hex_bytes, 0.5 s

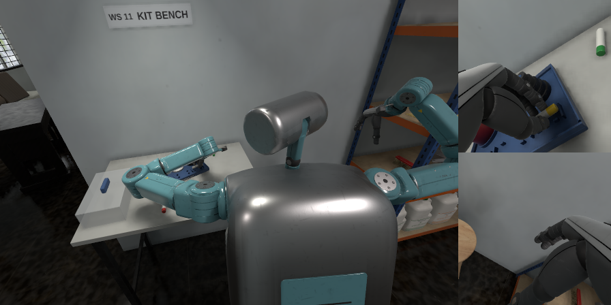R 528 393 722, 0 100 0, -6 0 100, 96, tips 15 -12 123, 21 106 124, 4 106 125. L -178 578 815, -13 98 16, 63 21 -75, 7, tips 15 -36 124, 24 -57 126, 6 -58 125. Base. Camera 616, -2 53 85, 100 4 0

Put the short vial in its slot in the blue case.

8008008008008008000008008008008008008008008008007D97E2822805862854FFF800800800800800800800800800800800800
